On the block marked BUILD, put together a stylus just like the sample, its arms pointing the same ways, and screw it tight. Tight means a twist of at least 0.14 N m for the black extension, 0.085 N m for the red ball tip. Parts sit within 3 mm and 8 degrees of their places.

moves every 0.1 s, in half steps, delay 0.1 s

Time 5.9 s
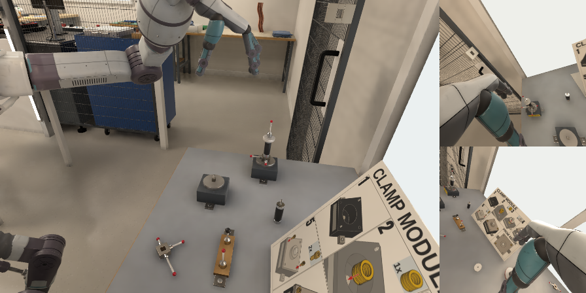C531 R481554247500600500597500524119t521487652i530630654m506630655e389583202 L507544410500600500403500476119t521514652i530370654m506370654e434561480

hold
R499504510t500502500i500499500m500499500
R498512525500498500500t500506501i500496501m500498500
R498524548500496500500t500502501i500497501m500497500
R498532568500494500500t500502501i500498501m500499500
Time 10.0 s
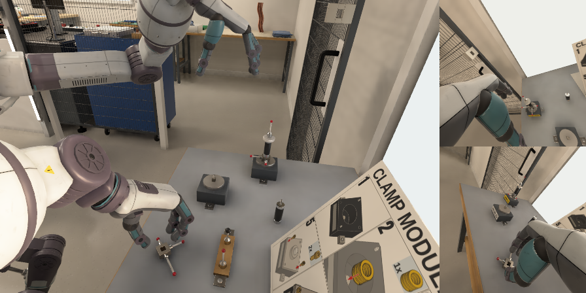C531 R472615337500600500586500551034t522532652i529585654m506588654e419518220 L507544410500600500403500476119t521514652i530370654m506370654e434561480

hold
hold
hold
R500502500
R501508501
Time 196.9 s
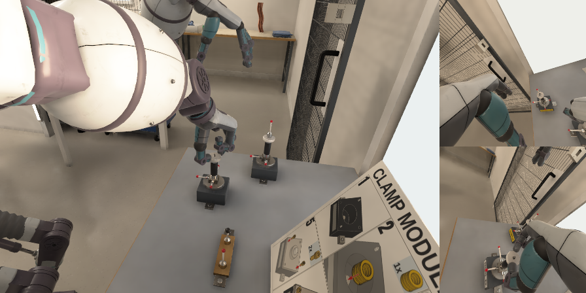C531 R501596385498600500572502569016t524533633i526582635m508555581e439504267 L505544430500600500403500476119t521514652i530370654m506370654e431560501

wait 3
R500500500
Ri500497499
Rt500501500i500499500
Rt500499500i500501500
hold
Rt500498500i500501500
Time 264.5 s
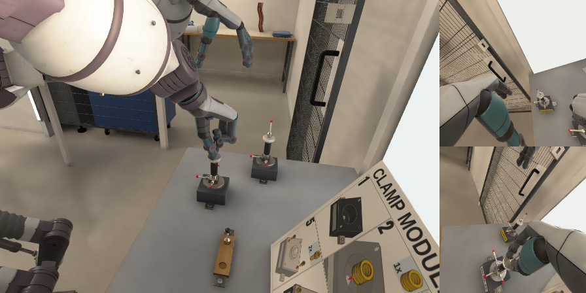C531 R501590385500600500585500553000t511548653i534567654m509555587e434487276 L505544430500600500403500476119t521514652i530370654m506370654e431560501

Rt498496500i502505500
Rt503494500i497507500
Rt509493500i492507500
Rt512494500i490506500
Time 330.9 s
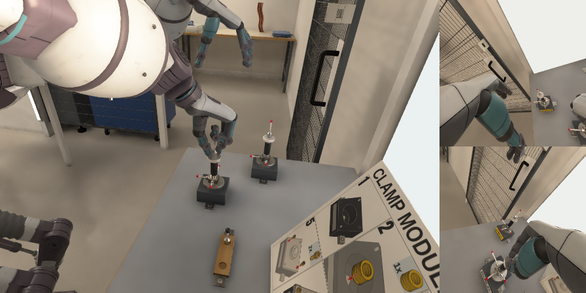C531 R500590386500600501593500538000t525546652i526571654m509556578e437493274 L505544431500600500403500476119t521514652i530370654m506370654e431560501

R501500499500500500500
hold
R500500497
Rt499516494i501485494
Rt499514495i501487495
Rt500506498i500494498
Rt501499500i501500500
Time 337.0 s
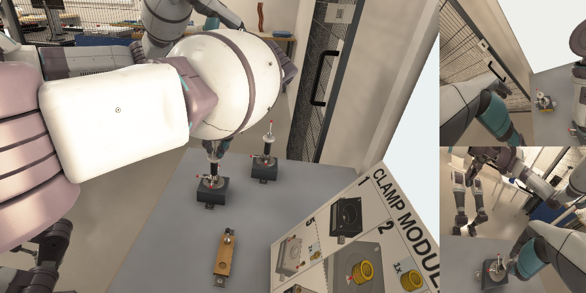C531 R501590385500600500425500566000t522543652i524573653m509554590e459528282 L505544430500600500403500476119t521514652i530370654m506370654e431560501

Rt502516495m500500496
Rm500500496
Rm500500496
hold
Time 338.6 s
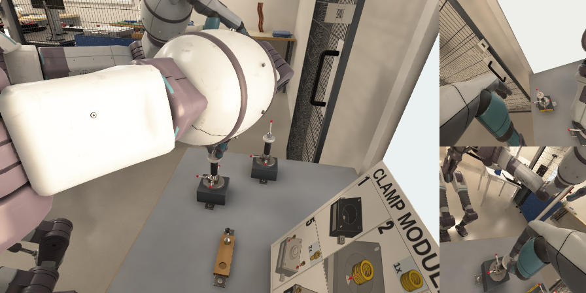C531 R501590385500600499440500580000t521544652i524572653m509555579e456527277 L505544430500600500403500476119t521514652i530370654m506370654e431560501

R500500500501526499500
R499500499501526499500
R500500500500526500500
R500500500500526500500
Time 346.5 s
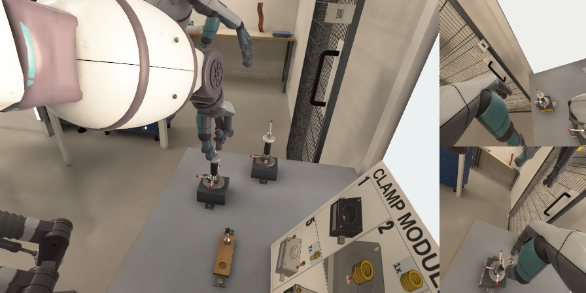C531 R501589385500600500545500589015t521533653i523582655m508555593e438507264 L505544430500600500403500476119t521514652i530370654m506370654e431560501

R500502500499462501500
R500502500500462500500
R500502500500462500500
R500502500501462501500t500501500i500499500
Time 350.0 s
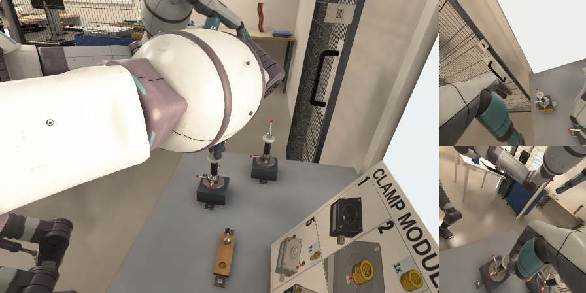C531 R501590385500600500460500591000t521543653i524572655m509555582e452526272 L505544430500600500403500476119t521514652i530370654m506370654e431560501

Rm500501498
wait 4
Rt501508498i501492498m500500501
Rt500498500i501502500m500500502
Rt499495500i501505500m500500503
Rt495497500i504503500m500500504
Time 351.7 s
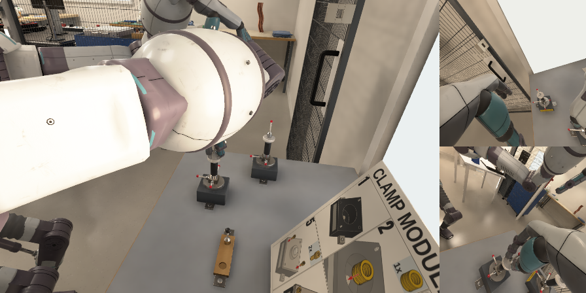C531 R501590386500600500460500591000t510550653i534567655m509555586e452526272 L505544430500600500403500476119t521514652i530370654m506370654e431560501

Rt510505499i497494497
Rt511506498i496494497
Ri496493497m500500501
Rt513507498i496493497
Rt513507497i496492496
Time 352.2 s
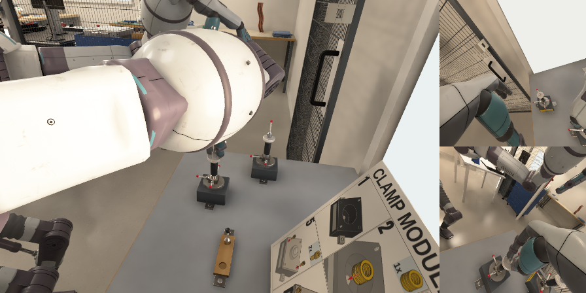C531 R501590386500600500460500591000t512548653i531569655m509555587e452526272 L505544430500600500403500476119t521514652i530370654m506370654e431560501

Rt513508497i496491496
Rt513508497
Rt508496501i498502500
Rt508493501i499505500
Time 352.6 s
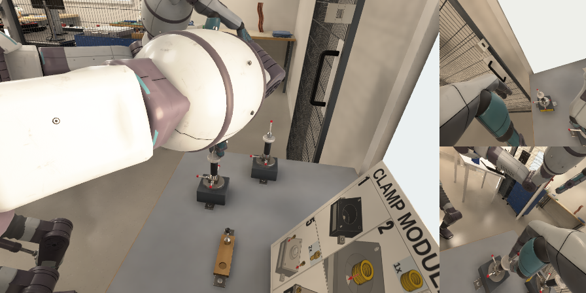C531 R501590386500600500459500591000t514547652i524570654m509555587e453526272 L505544431500600500403500476119t521514652i530370654m506370654e431560501

Rt507493501i499506500
Rt501496500i502504500
Rt492500500i507500500
Rt487504500i511496500
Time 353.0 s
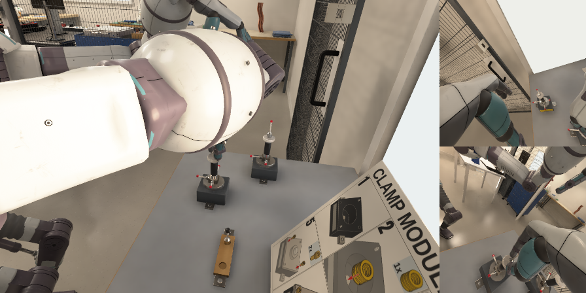C531 R501590385500600500460500591005t522540653i524575655m509555587e452526272 L505544430500600500403500476119t521514652i530370654m506370654e431560500

Rt487508500i511493500
Rt494508500i506493500
Rt502509500i500491499
Rt509511499i495489498
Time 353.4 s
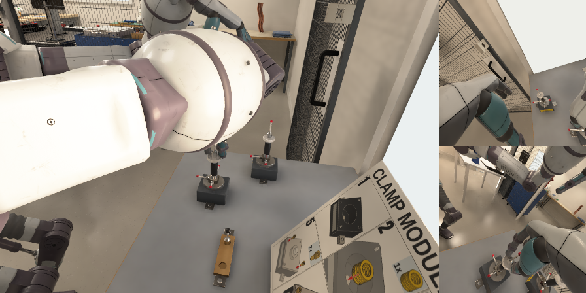C531 R501590385500600500460500591000t507545653i537570655m509555587e452526272 L505544430500600500403500476119t521514652i530370654m506370654e431560501

Rt510510499i495489497
Rt510505500i496494498
Rt510505499
Rt511506498i496494497
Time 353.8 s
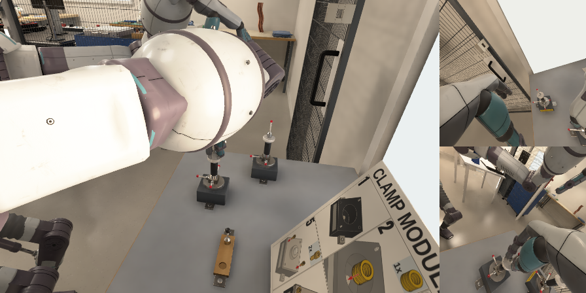C531 R501590386500600500460500591000t511549654i534567655m509555587e452526272 L505544430500600500403500476119t521514652i530370654m506370654e431560501

Rt511506497i496493496
Rt511507497i495493496
Rt512508497i495492496
Rt513508498
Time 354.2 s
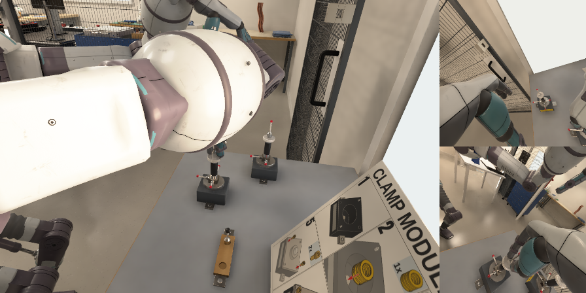C531 R501590386500600500459500591000t512547652i529569655m509555587e452526272 L505544430500600500403500476119t521514652i530370654m506370654e431560501

Ri498491497
Rt512509497
Rt508495501i499504501
Rt507492501i499506500
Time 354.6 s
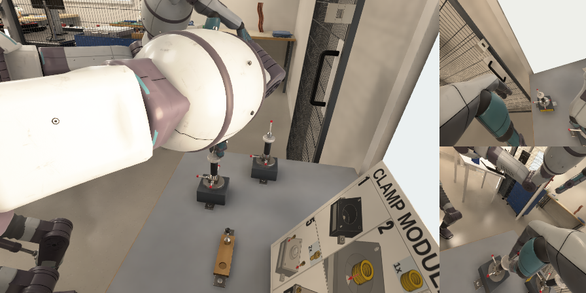C531 R501590386500600500459500591000t515546652i524570655m509555587e453526272 L505544431500600500403500476119t521514652i530370654m506370654e431560501

Rt505494501i500506500
Rt496498500i505502500
Rt489503500i510498500
Rt487507500i512494500
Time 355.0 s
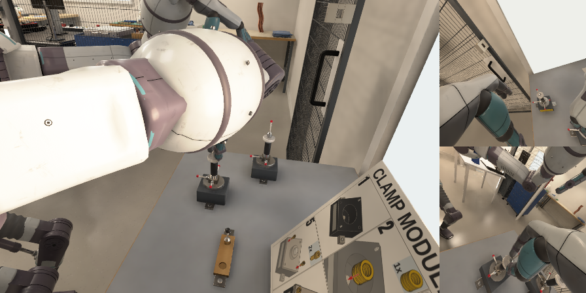C531 R501590385500600500460500591006t518539653i527576655m509555587e452526272 L505544430500600500403500476119t521514652i530370654m506370654e431560500

Rt491508500i509492500
Rt499509499i502492499
Rt506510499i496490498
Rt510511499i494489497
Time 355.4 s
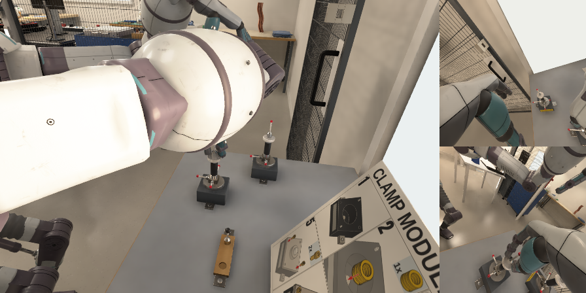C531 R501590385500600500460500591000t509548653i537567655m509555587e452526272 L505544430500600500403500476119t521514652i530370654m506370654e431560501

Rt510506500i495493498
Rt510505499i496494497
Rt510505499
Rt511506498i497494497
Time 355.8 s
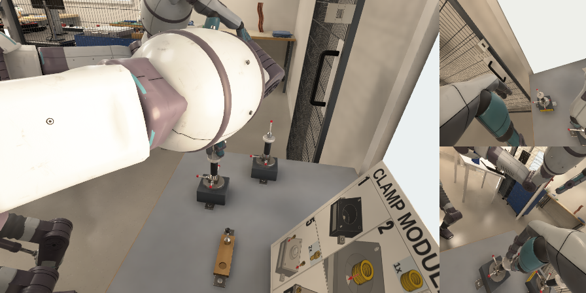C531 R501590386500600500460500591000t511549653i532567655m509555587e452526272 L505544430500600500403500476119t521514652i530370654m506370654e431560501

Rt511506498i496493497
Rt512507497i495493496
Rt512508497
Rt512508497i497491496
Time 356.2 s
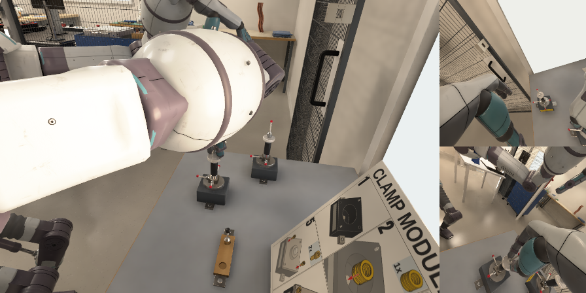C531 R501590386500600500459500591000t513547652i527570655m509555587e452526272 L505544430500600500403500476119t521514652i530370654m506370654e431560501

Rt512509497i499491497
Rt507496501i498503501
Rt507493501i499506501
Rt506493501i499506500
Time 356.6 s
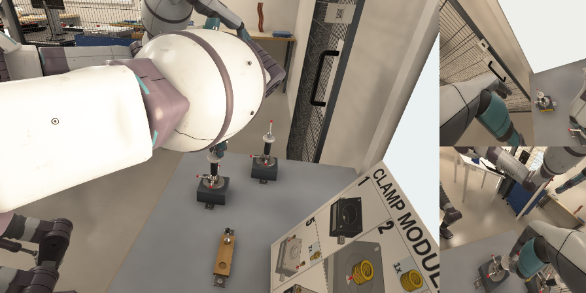C531 R501590386500600500460500591000t516546652i524571655m509555587e453526272 L505544430500600500403500476119t521514652i530370654m506370654e431560501

Rt499497500i503503500
Rt491501500i508499500
Rt487505500i512495500
Rt488508500i510493500
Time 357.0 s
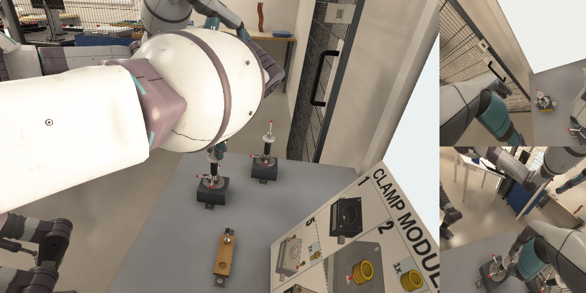C531 R501590385500600500460500591005t515540653i530575655m509555587e452526272 L505544430500600500403500476119t521514652i530370654m506370654e431560500

Rt495508500i505493500
Rt504509499i499491498
Rt510511499i495489497
Rt511506500i495492498
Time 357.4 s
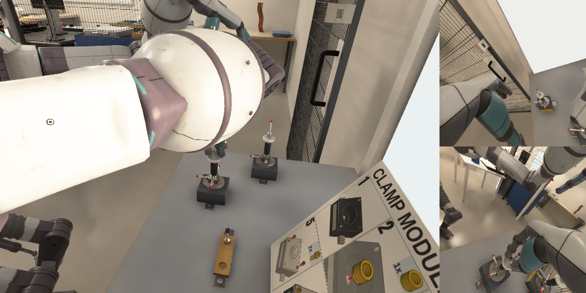C531 R501590385500600500460500591000t510549653i536566654m509555587e452526272 L505544430500600500403500476119t521514652i530370654m506370654e431560501

Ri496494498
Rt510505499i496494497
Rt510506498
Rt511507498i496493497
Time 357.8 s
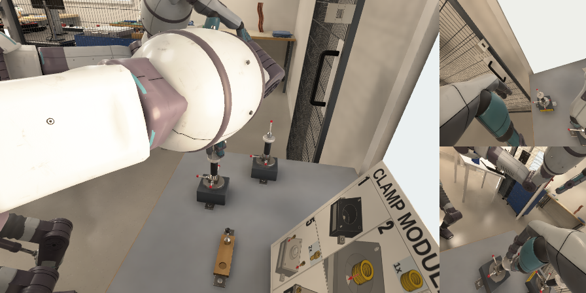C531 R501590386500600500460500591000t511548654i533567655m509555587e452526272 L505544430500600500403500476119t521514652i530370654m506370654e431560501

Rt512507497i496493496
Rt513507497i495492496
Rt513508497
Rt513509497
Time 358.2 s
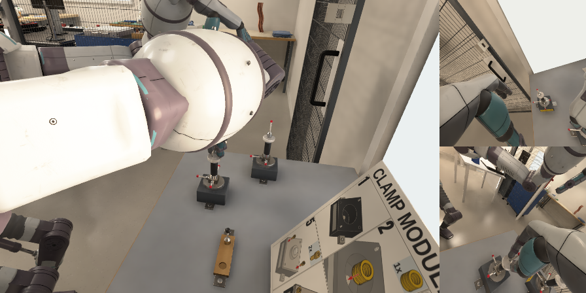C531 R501590386500600500459500591000t514547652i526570655m509555587e453526272 L505544431500600500403500476119t521514652i530370654m506370654e431560501

Rt508497501i498502501
Rt508494501i499505501
Rt507493501i499506500
Rt502496500i501504499
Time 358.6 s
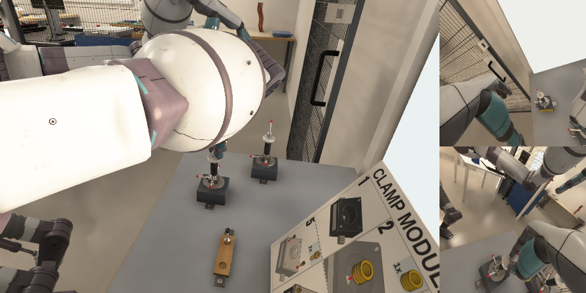C531 R501590385500600500460500591003t520541653i524574655m509555587e452526272 L505544430500600500403500476119t521514652i530370654m506370654e431560501

Rt494499500i506501500
Rt488504500i511497500
Rt487508500i512493500
Rt492508500i507492500
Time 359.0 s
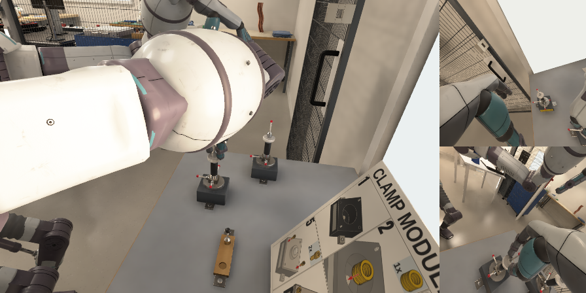C531 R501590385500600500460500591004t513541653i533574655m509555587e452526272 L505544430500600500403500476119t521514652i530370654m506370654e431560501

Rt500509499i500492499
Rt507510499i495490498
Rt510510499i494489497
Rt510505500i496493498
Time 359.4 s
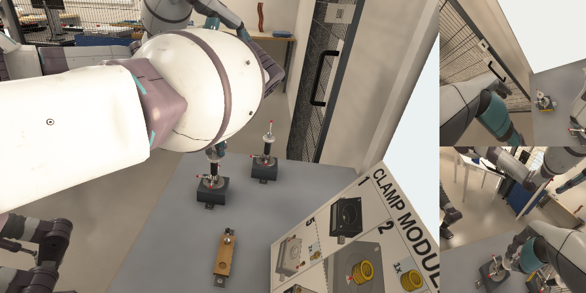C531 R501590385500600500460500591000t510550653i535566655m509555587e452526272 L505544430500600500403500476119t521514652i530370654m506370654e431560501

Rt510505499i497494497
Rt511506499i497494497
Rt511507498i496493497
Rt512507498i496493497
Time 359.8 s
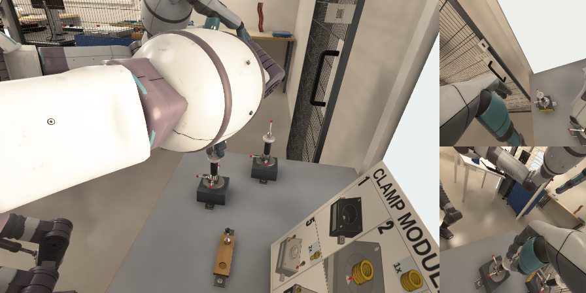C531 R501590386500600500460500591000t512548653i532568655m509555587e452526272 L505544430500600500403500476119t521514652i530370654m506370654e431560501

Rt512507497i495492496
Rt513508497
Rt513509497i497491496
hold
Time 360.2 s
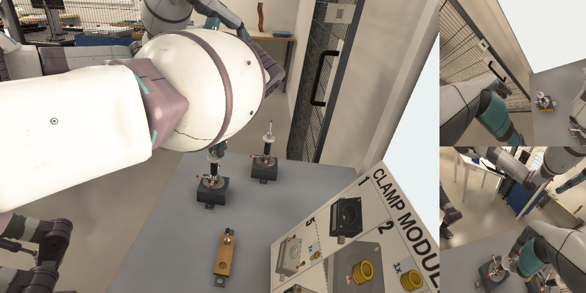C531 R501590386500600500459500591000t514547652i526570655m509555587e453526272 L505544431500600500403500476119t521514652i530370654m506370654e431560501

Rt508496501i499503501
Rt507492501i499506501
hold
Rt498497500i504503500
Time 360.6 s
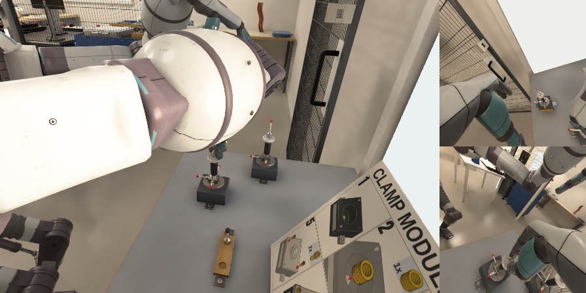C531 R501590385500600500460500591004t521541653i524574655m509555587e452526272 L505544430500600500403500476119t521514652i530370654m506370654e431560501

Rt490502500i509499500
Rt487506500i512495500
Rt489508500i510493500
Rt497508500i504492499
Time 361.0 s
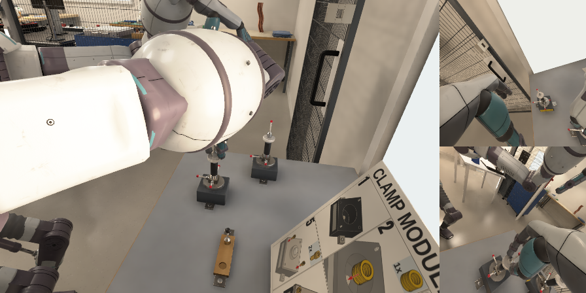C531 R501590385500600500460500591001t510543653i535573656m509555587e452526272 L505544430500600500403500476119t521514652i530370654m506370654e431560501

Rt505510499i497490497
Rt510511499i494489497
Rt510506499i495493498
Rt510505499
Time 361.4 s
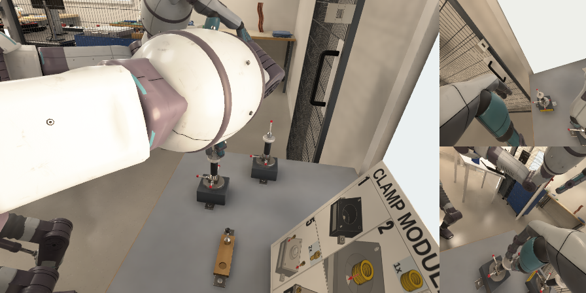C531 R501590385500600500460500591000t510550653i534566655m509555587e452526272 L505544430500600500403500476119t521514652i530370654m506370654e431560501

Ri497494497
Rt511506499i497494497
Rt512507498i496493497
Rt512507497i495493496
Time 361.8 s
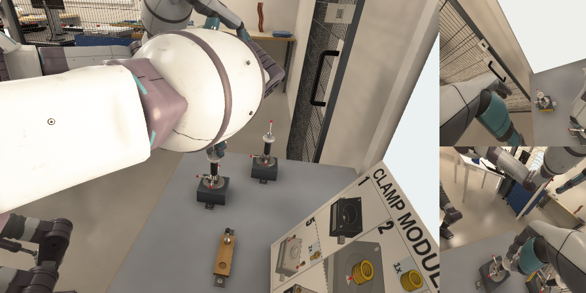C531 R501590386500600500460500591000t512548653i532568655m509555587e452526272 L505544430500600500403500476119t521514652i530370654m506370654e431560501

Rt513508497
Ri497491496
Rt513509497
Rt508496501i498502501
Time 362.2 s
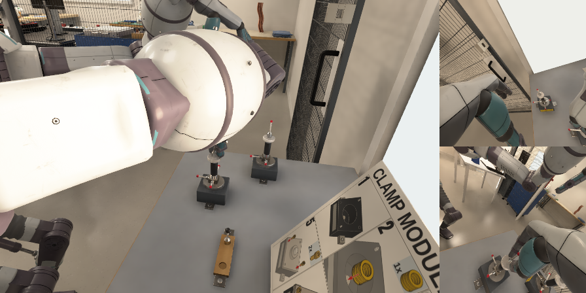C531 R501590386500600500459500591000t514547652i526570654m509555587e453526272 L505544431500600500403500476119t521514652i530370654m506370654e431560501

Rt508493501i499505501
Rt507493501i499506500
Rt500497500i501504500
Rt492500500i506500500
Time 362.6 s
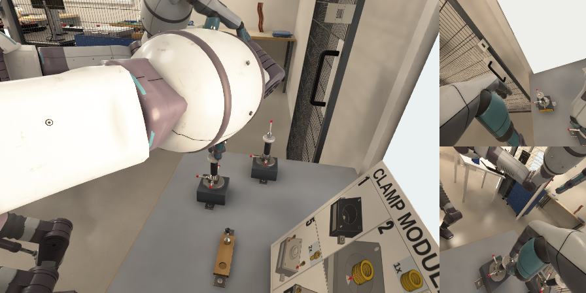C531 R501590385500600500460500591004t522540653i524575655m509555587e452526272 L505544430500600500403500476119t521514652i530370654m506370654e431560500

Rt487505500i511496500
Rt487508500i511493500
Rt494508500i507493500
Rt502509499i500491498
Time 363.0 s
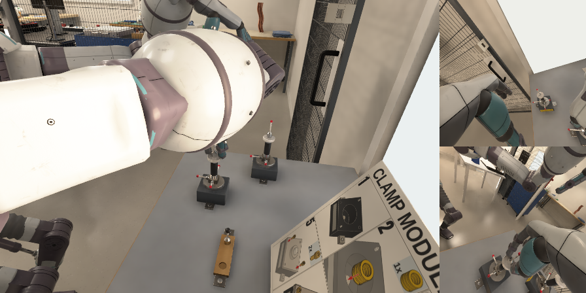C531 R501590385500600500460500591000t508544654i536571655m509555587e452526272 L505544430500600500403500476119t521514652i530370654m506370654e431560501

Rt509510499i495489497
Rt510510499i494489497
Rt510505499i496494498
Rt510505499
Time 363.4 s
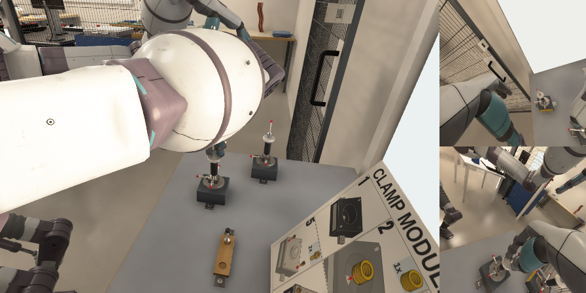C531 R501590385500600500460500591000t510550653i534566655m509555587e452526272 L505544430500600500403500476119t521514652i530370654m506370654e431560501

Rt511506499i497494497
Rt511506498i496494497
Rt512507497i495493496
Rt512507497i495492496
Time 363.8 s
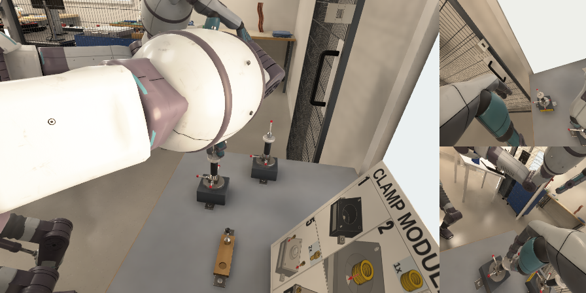C531 R501590386500600500460500591000t512548653i531569655m509555587e452526272 L505544430500600500403500476119t521514652i530370654m506370654e431560501

Rt513508497i496491496
Ri498491497
hold
Rt508495501i499504500
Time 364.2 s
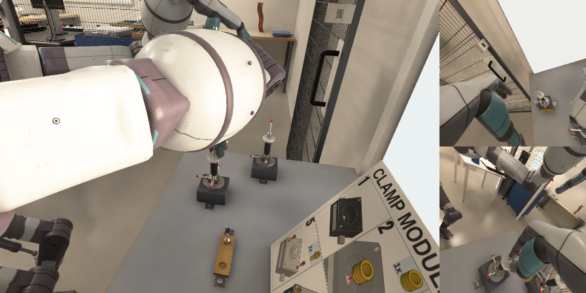C531 R501590386500600500459500591000t515547652i525570655m509555587e453526272 L505544431500600500403500476119t521514652i530370654m506370654e431560501

Rt508492501i499507500
Rt505493501i500506500
Rt497498500i505502500
Rt489503500i510497500
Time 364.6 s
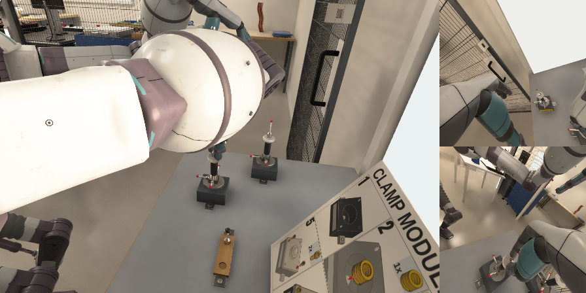C531 R501590385500600500460500591006t521539653i524576655m509555587e452526272 L505544430500600500403500476119t521514652i530370654m506370654e431560500

Rt487507500i512493500
Rt490508500i508492500
Rt498508500i502492500
Rt506510499i496491498
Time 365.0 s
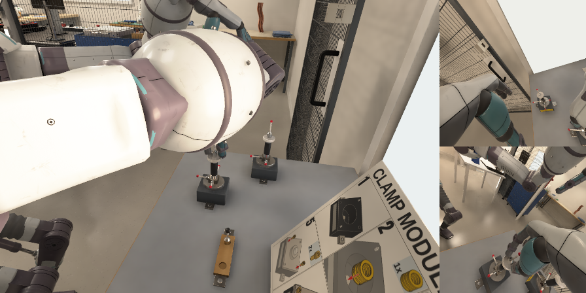C531 R501590385500600500460500591000t507546653i537569655m509555587e452526272 L505544430500600500403500476119t521514652i530370654m506370654e431560501

Rt510511499i494489497
Rt511506500i496493498
Ri497494498
Rt511505499i497494497
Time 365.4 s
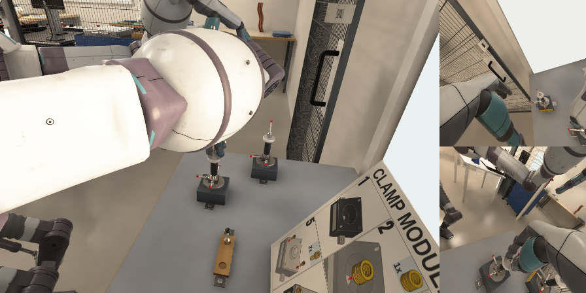C531 R501590385500600500460500591000t511549654i534567655m509555587e452526272 L505544430500600500403500476119t521514652i530370654m506370654e431560501

Rt511506498i496493497
Rt511506497i495493496
Rt512507497
Rt512508497i496491496
